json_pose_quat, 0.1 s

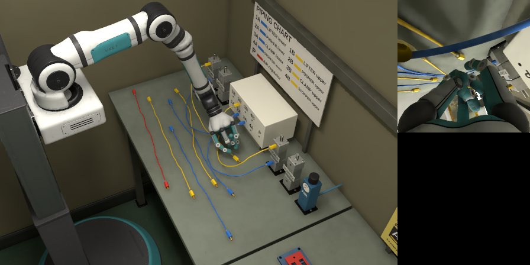R 618 -174 53, 11 -71 -70, 11 -69 72, 24, tips 0 32 90, 15 -5 146, -3 -11 124, 8 -14 107, -16 -5 147. Base. Camera -77 -1137 1398, 34 60 -73, 87 -49 0
{"arm": {"position": [0.618, -0.174, 0.053], "rotation": [0.388, 0.918, 0.073, 0.030], "gripper": 0.024, "thumb": [0.000, 0.032, 0.090], "index": [0.015, -0.005, 0.146], "middle": [-0.003, -0.011, 0.124], "ring": [0.008, -0.014, 0.107], "little": [-0.016, -0.005, 0.147]}, "base": [0.000, 0.000, 0.000]}

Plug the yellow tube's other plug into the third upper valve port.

{"arm": {"position": [0.620, -0.179, 0.050], "gripper": 0.030, "thumb": [0.000, 0.028, 0.100], "middle": [-0.012, -0.016, 0.111], "ring": [0.012, -0.016, 0.094]}, "base": [0.000, 0.000, -0.001]}
